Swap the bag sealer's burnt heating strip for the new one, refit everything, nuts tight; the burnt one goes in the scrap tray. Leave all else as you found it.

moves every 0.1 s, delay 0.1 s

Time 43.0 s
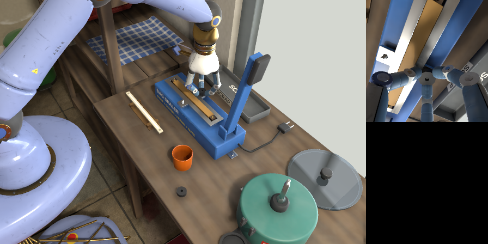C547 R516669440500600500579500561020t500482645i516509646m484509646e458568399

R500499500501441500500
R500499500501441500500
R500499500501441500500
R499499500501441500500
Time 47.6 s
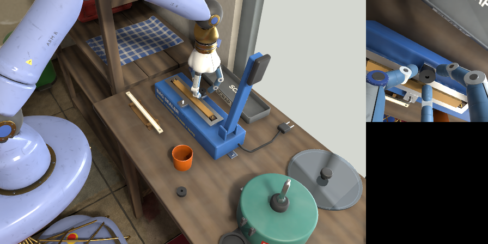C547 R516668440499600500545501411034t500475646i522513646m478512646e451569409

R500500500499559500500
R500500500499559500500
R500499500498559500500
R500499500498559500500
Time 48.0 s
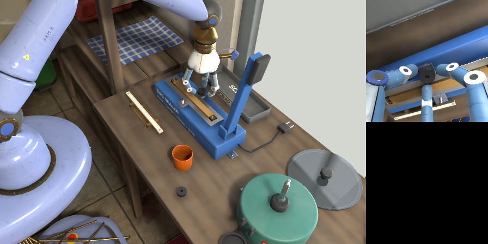C547 R516668440500600501459500409034t500475646i522513646m478512646e447571414

R500500500499554500500
R500500500500534500500
hold
hold
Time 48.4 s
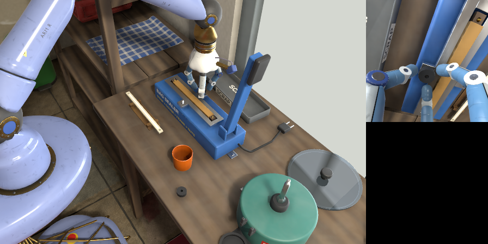C547 R516668440500600500408500460034t500475646i522513646m478512646e444573419

hold
R500501499t500505500i496498500m505497500
R500503499500500500500t500511500i491495500m509495500
Rt500502499i497498499m503498499
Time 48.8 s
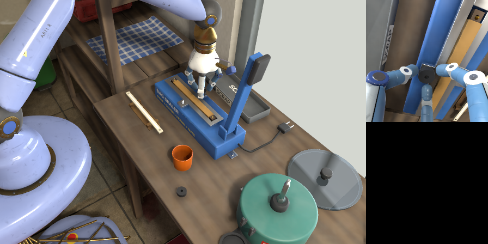C547 R516668440500600500408500461030t500478647i520512646m480511647e444574419

R500501500500496500500t500506497i492495496m508496496
R500500500500475500500t500510494i489493493m513492492
R500500500500453500500t500512495i487492493m515491492
R500499500501443500500t500509496i490494495m513493494
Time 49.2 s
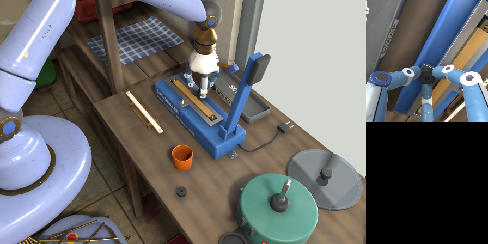C547 R516669440500600500421500439021t500481645i515509645m483509645e445573418

R500499500501441500500t500510496i489493494m514493493
R500499500501441500500
R500499500501442500500
R499499500502442500500i489492494
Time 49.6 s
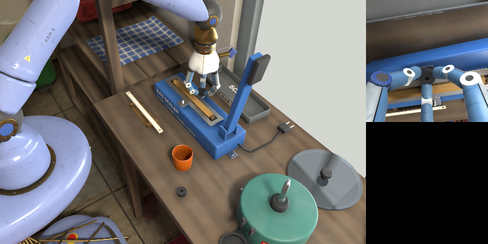C547 R516669440500600499498499400021t500482645i515509645m484509646e449571413

R499499500502441500500
R500499500501441500500
R500500500501441500500
R499500500501441500500
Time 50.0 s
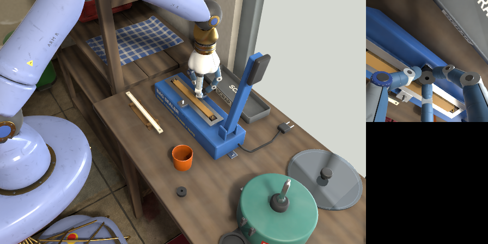C547 R516669440500600500577500436021t500482646i516509645m484509645e452569407

R499499500501441500500
R499499500501441500500
R499500500501442500500
R499500500501442500500
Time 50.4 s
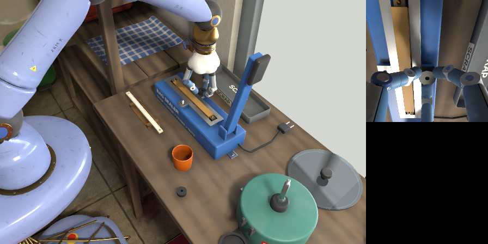C547 R516669440500600500598500521021t500482645i516509645m484509645e456568401

R499499500501441500500
R499499500501441500500
R499500500501441500500
R499500500501442500500
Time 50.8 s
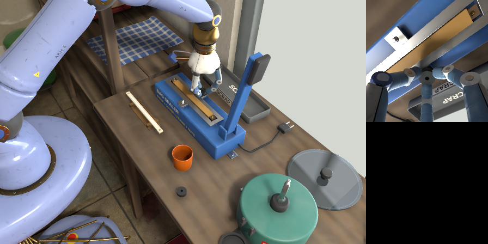C547 R516669439500600500545500589021t500482645i516509645m484509646e460568396

R499500500501442500500
R499500500501441500500
R499499500501441500500
R499499500501441500500
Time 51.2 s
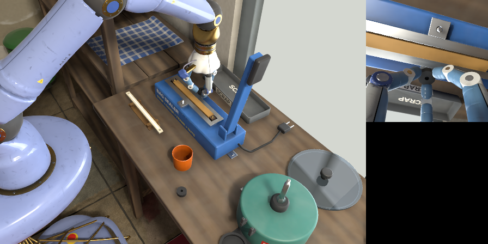C547 R516669439500600500458500591021t500482646i515509645m484509646e464569390

R499500500501441499500
R499500499501441499500
R500499499501442500500
R500499499501441500500e512509485
